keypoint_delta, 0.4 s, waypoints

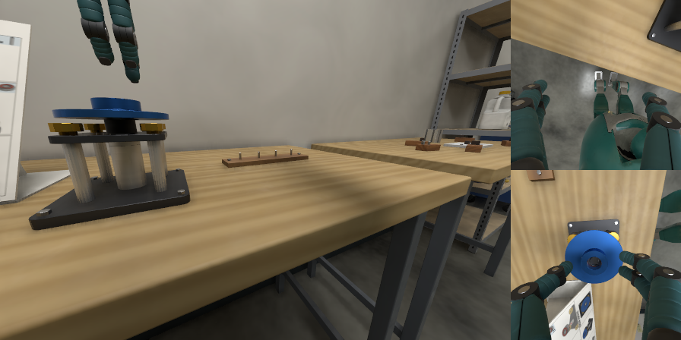R -167 -79 247, 1 100 0, 42 0 -91, 64, tips 0 -41 145, 12 40 146, -12 40 146. L -264 -77 -13, 0 100 0, 76 0 65, 126, tips 0 75 145, 12 -74 147, -12 -74 147. Base. Camera 101, 0 26 97, 100 0 0

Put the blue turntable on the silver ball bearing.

R595477520497500503502500496t500500500i500501500m500501500 L501500500 B500500500
